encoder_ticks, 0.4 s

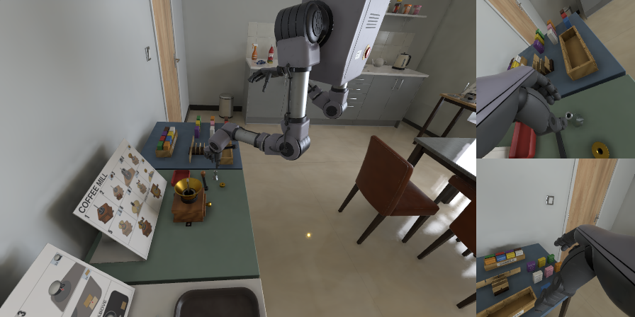R joints -11 8 138 23 -67 23, 441 -205 409, 29 49 -82, 96 -12 27, 96, tips 15 -12 123, 26 105 124, 5 106 125, -16 106 122, -40 102 103. L joints -15 -2 98 21 -52 -39, 362 207 102, 0 0 -100, -87 50 0, 34, tips 15 -22 125, 23 -71 125, 5 -71 126, -11 -40 66, -27 -38 59. Torso joints 686. Base. Camera -267 833 759, 50 -65 -57, -76 -65 6
1919,2135,3615,2309,1287,2309,96,15,-12,123,26,105,124,5,106,125,-16,106,122,-40,102,103,1874,2030,3166,2284,1456,1603,34,15,-22,125,23,-71,125,5,-71,126,-11,-40,66,-27,-38,59,686,0,0,2048

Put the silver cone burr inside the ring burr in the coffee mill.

1919,2135,3615,2309,1287,2309,96,15,-12,123,26,105,124,5,106,125,-16,106,122,-40,102,103,1901,2036,3057,2317,1532,1564,23,15,-28,125,23,-66,125,5,-65,126,-11,-40,66,-27,-38,60,686,0,0,2048
